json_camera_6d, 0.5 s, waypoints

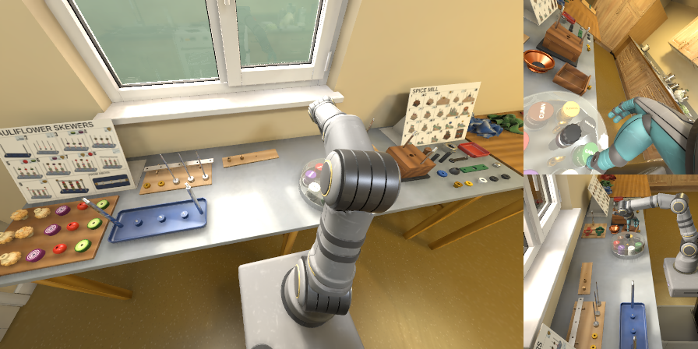R 273 -33 620, 0 65 76, 88 35 -31, 66, tips 13 0 104, 18 79 105, 4 79 105. Base. Camera 635, 0 -66 -75
{"arm": {"position": [0.273, -0.033, 0.620], "rotation": [0.469, -0.669, 0.577, 0.883, 0.355, -0.306], "gripper": 0.066, "thumb": [0.013, 0.000, 0.104], "index": [0.018, 0.079, 0.105], "middle": [0.004, 0.079, 0.105]}, "base": [0.000, 0.000, 0.000]}

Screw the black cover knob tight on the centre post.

{"arm": {"position": [0.262, -0.030, 0.568], "rotation": [0.470, -0.666, 0.579, 0.882, 0.355, -0.308], "gripper": 0.066, "thumb": [0.013, 0.000, 0.104], "index": [0.018, 0.079, 0.105], "middle": [0.004, 0.079, 0.105]}, "base": [0.000, 0.000, 0.000]}
